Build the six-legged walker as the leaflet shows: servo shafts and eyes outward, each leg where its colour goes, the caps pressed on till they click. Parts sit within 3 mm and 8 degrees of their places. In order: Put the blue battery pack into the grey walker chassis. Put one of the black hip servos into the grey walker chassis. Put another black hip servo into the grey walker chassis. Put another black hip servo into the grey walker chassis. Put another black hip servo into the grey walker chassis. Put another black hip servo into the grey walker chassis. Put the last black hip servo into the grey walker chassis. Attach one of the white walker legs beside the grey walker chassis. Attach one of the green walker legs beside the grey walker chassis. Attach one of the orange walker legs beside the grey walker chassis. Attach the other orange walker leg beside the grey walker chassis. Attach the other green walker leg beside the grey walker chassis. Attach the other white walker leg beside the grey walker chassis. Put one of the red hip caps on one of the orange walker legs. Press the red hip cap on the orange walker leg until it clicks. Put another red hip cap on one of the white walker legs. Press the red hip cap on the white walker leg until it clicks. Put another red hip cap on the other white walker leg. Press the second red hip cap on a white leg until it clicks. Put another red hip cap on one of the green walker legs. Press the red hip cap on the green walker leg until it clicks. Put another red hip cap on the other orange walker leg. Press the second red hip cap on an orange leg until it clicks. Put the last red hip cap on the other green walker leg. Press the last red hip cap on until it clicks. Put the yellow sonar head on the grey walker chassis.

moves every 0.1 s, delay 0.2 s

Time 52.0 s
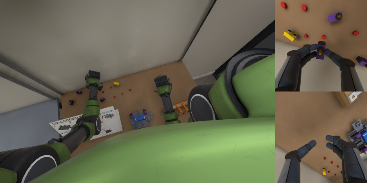C568 R540709348498600496473496404025t500478646i512521647m488521647e553652249 L421722352505596527427522436015t500516645i512483646m488483646e440649265

L564493470506445491500
L565493469505446491500
L565494468504447491500
L565494466503448490500
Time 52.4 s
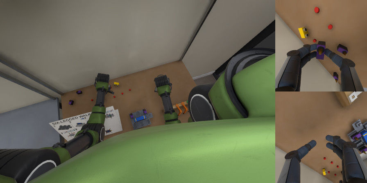C568 R540709348498600496473496404025t500478646i512521647m488521647e553652249 L443720343493593535483533407015t500516645i512483646m488483646e445652255

L563494461501448490500
L562494455499449490500
L561494453498449489500
L561495454499448488500
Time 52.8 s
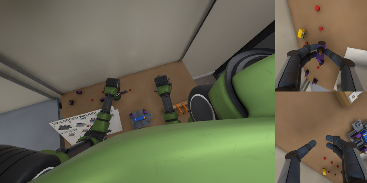C568 R540709349498600496473495404025t500478646i512521647m488521647e553652249 L464718330482594529543534416015t500516645i512483646m488483646e447654246

L561496455499447487500
L560498455498446487500
L558502456496445486500
L553507459495445486500
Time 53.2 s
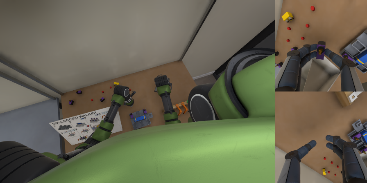C568 R540709349498600496473496404025t500478646i512521647m488521647e553652249 L482716317480596517584526452015t500516645i512483646m488483646e445655236

L544513466496449486500
L534519475497455487500
L521523484498464490500
L511525490498473492500
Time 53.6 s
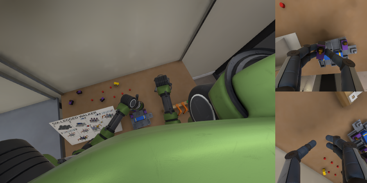C568 R540709349498600496473496404025t500478646i512521647m488521647e553652249 L498720305488599502599512509015t500516645i512483646m488483646e441654229

L505523495499483495500
L502520497
L501515499
L500510499
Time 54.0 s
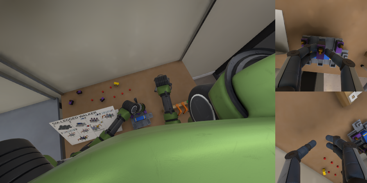C568 R540709349498600496473496404025t500478646i512521647m488521647e553652249 L502729302495600498594505533015t500516645i512483646m488483646e440654228

L500506500
hold
hold
L500500499
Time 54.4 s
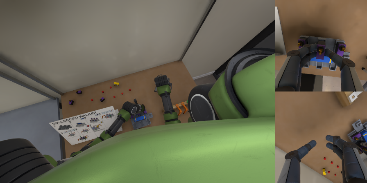C568 R540709349498600496473496404025t500478646i512521647m488521647e553652249 L502731302495600498594505533015t500516645i512483646m488483646e440654228

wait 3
L500503498500500502500
L500506498499501503500
L501509498
L500509499
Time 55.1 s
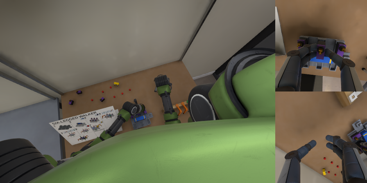C568 R540709349498600496473496404025t500478646i512521647m488521647e553652249 L502732302494600498594506533015t500516645i512483646m488483646e441654229

L500510499
L500510499
L500509499
L500506499
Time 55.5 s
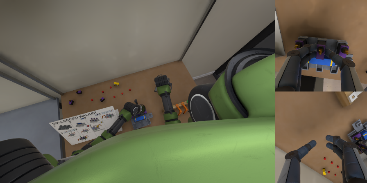C568 R540709349498600496473496404025t500478646i512521647m488521647e553652249 L502735302493600497594508533015t500516645i512483646m488483646e442654230

L500503499
hold
hold
Lt500493498i500507498m500507498
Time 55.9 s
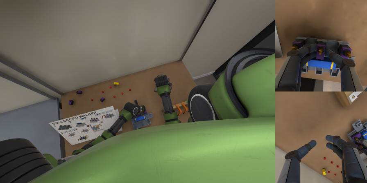C568 R540709349498600496473496404025t500478646i512521647m488521647e553652249 L502737302493600498594508532016t500516645i512483646m488483646e442654230

Lt500498499i500502499m500502499
Lt500501500i500499500m500499500
Lt500502500i500498500m500498500
Lt500503500i500497500m500497500
Lt500504500i500496500m500496500
Lt500505500i500496500m500496500
Lt500504500
Lt500503500
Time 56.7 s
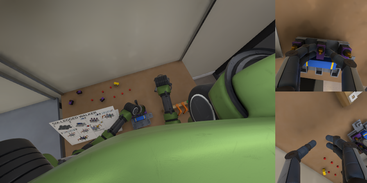C568 R540709349498600496473496404025t500478646i512521647m488521647e553652249 L502737302493600497594508532025t500521645i512479646m488479646e442654230

hold
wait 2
L500496499
L500492499t500501500i500499500m500499500
L499483499
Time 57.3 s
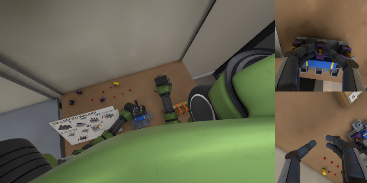C568 R540709349498600496473496404025t500478646i512521647m488521647e553652249 L502737302493600497594508532029t500524645i512477646m488477646e442654230

L499474499
L497467502500506501500
L494463505500513503500
L482463512499523506500
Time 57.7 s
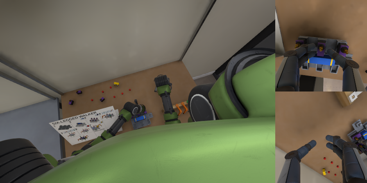C568 R540709349498600496473495404025t500478646i512521647m488521647e553652249 L502731302493600498594508532031t500525645i512477647m488477647e441654229

L468464518498531508500
L452472527498536510500
L441480533498538510500
L434489537498537510500
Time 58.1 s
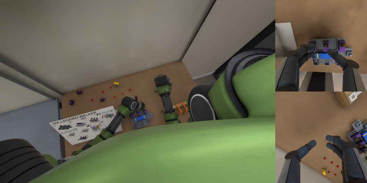C568 R540709349498600496473496404025t500478646i512521647m488521647e553652249 L494719307486599500599514505031t500525645i512476647m488476647e443655231

L431496537498536510500
L429500535499536510500
L428502533500536510500
L426503529502536509500
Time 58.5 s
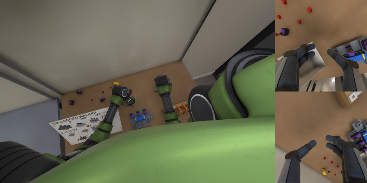C568 R540709349498600496473496404025t500478646i512521647m488521647e553652249 L472715319476597507589525462031t500525645i512476647m488476647e446654240

L425505524503537509500
L424505516504539508500
L423505510504541508500
L422503503502542507500
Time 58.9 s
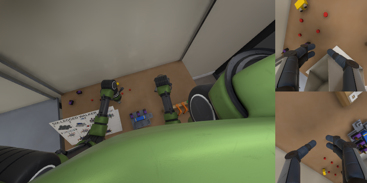C568 R540709349498600496473495404025t500478646i512521647m488521647e553652249 L446716329473594521562534429031t500525645i512476647m488476647e445654244

L422502500499543507500
L423500498496543506500
L423499497494543506500
L423498496492544506500
